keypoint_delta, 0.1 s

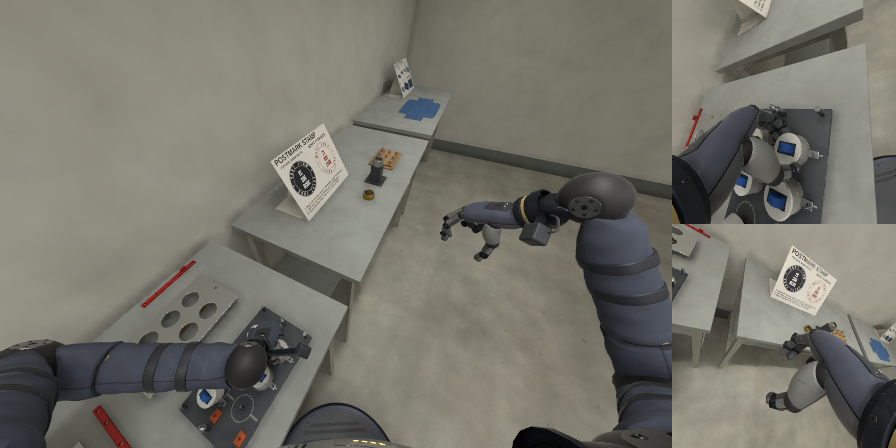R 286 394 320, 0 100 0, -59 0 80, 62, tips 15 8 124, 24 85 125, 6 85 125, -10 40 66, -22 39 59. L -160 673 184, 2 99 -12, 15 -12 -98, 43, tips 16 -17 124, 24 -76 125, 6 -74 126, -10 -43 56, -22 -42 51. Base. Camera 718, 0 71 70, 100 0 0

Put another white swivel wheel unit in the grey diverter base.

R500500500503500496497500504t500500500i500500500m500500500r500500500l500500500 L500500500500499495499500504t500502500i500498500m500498500r500500500l501501501 B500500500
